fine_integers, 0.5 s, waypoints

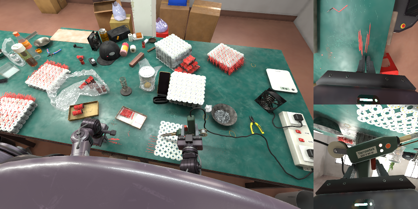R 436 -93 892, 97 4 -23, -11 95 -30, 54. L 310 362 763, 0 0 -100, -100 -2 0, 5. Base. Head 12 58. Camera 120 15 1567, 52 11 -85, 21 -98 0
43619,-9259,89188,-3188,17744,-1948,5433,30974,36188,76310,-22355,22007,19,463,0,0,0,2096,10110

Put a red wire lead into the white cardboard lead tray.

43690,-9214,89235,-3202,17729,-1955,4474,31023,33308,75951,-22309,22073,-68,687,-2,-5,-2,2082,10103
